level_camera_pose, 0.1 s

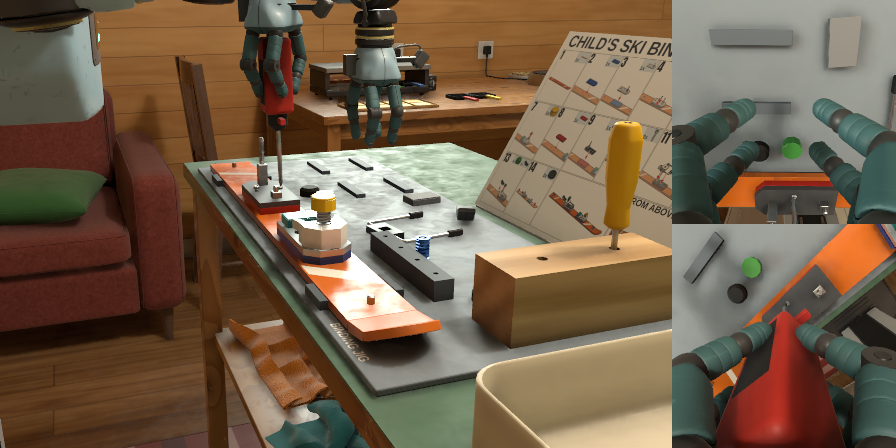R -87 129 1071, 2 100 4, -40 4 -91, 15, tips 20 -15 128, 19 16 128, -19 17 129, -19 -19 130. L 59 210 1142, 0 100 0, 34 0 -94, 39, tips 19 28 131, 19 -28 131, -19 -28 131, -19 28 131. Base. Camera 1140, 0 30 95, 100 0 0
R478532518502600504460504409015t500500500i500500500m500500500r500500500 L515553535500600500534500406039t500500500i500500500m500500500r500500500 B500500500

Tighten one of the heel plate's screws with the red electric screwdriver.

R479535518502600503460504409000t498524488i500464477m500461474r500541473 L515553536500600500534500406040i500499500
